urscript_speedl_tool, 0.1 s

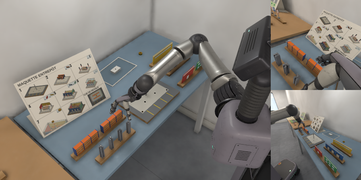R -76 912 787, -13 89 -43, -85 13 52, 81, tips 13 -10 103, 18 89 104, 3 90 105, -11 90 102. Base. Camera 1809, -1 69 72, 100 1 0

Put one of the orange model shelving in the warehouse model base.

speedl(in_tool([-0.051, 0.065, -0.074, -0.32, -0.15, 0.18]), a=5)
rq_move(0)
set_thumb([0.000, 0.000, 0.000])
set_index([0.000, 0.000, 0.000])
set_middle([0.000, 0.000, 0.000])
set_ring([0.000, 0.000, 0.000])
set_base([0.000, 0.000, 0.00])
